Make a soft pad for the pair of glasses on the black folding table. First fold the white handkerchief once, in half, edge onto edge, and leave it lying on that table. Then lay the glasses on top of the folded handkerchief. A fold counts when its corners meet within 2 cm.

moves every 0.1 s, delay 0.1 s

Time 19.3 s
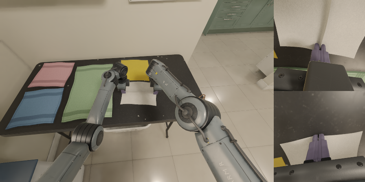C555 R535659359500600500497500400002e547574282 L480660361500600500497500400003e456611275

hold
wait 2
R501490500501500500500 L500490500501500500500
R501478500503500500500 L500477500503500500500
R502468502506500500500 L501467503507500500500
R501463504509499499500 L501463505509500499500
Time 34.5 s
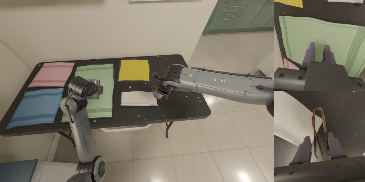C555 R536643346497592538573476564040e590546277 L449631345501585553497553415023e456639248

R478501503500482500500
R478501502500482500500
R478501502500483501500
R477501503500483501500e488499503
R478501503500482500500
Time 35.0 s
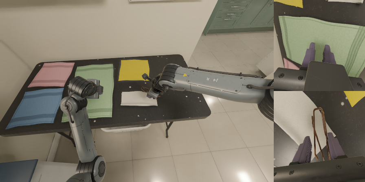C555 R523644348484592535547476585040e586547279 L449631345501585553497553415023e456639248

R478501502500482500500
R479501502500483500500
R480501502500482500500
R482502502500483500500
R485504501500486500500
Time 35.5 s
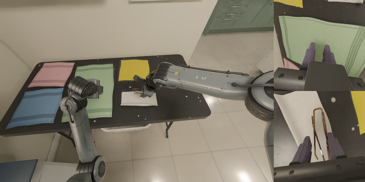C555 R511644349473592527515476596040e578547281 L449631345501585553497553415023e456638248

R489510501500490500500
R492519501
R495521500e497518504
R498517500e501518503
R500510500
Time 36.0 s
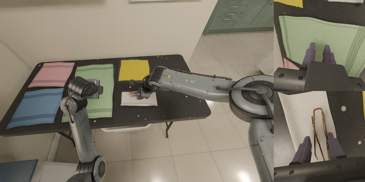C555 R506653349470592524503476597040e573554283 L449631344501585553497553415023e456639248

hold
R500500500
hold
hold
R500500500500499500519
hold
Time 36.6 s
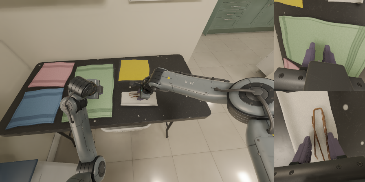C555 R507654349470592524504476597040e573556283 L449631345501585553497553415023e456638248

hold
hold
hold
hold
hold
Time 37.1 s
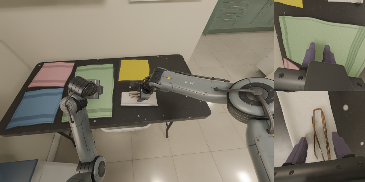C555 R507654349470592524503476597059e573556283 L449631345501585553497553415023e456638248

hold
R502495499
R505484496
R509474494
R512468492
R518470492
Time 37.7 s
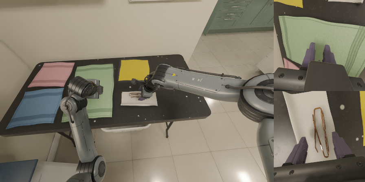C555 R509646347470592524503476597059e577551282 L449631345501585553497553415023e456638248

R528477494
R538484496500499500500
R544490497
R546493498
R545493499
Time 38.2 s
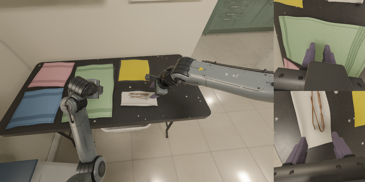C555 R528636345470592524502476597059e593543275 L449631345502585553497553415023e456638248

R538494499e527501487
R528496499e521504490
R517498499e512503494
R506499500
hold
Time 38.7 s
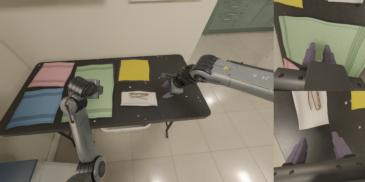C555 R544633344470592524502476597059e606543269 L449631344501585553497553415023e456638248

hold
hold
hold
hold
hold
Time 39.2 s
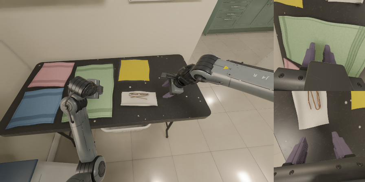C555 R544633344470592524502476597059e606543269 L449631345501585553497553415023e456639248

hold
hold
hold
hold
hold
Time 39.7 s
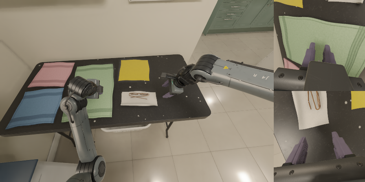C555 R544633344470592524502476597059e606543269 L449631345501585553497553415023e456639248

done
